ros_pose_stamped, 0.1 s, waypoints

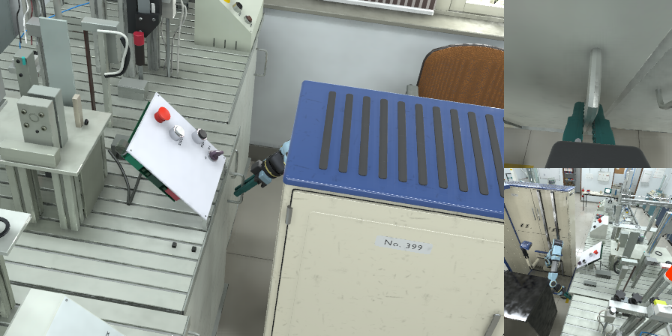R 552 -548 652, 65 0 -76, 1 -100 0, 9. Camera 350 978 2044, 8 -76 -64, -98 -16 7
pose: {position: {x: 0.5516, y: -0.5479, z: 0.6515}, orientation: {x: -0.939, y: -0.003, z: -0.344, w: 0.002}}
gripper: {position: 0.0089}

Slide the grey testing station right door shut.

pose: {position: {x: 0.5508, y: -0.5562, z: 0.6515}, orientation: {x: -0.940, y: -0.001, z: -0.341, w: 0.000}}
gripper: {position: 0.0000}
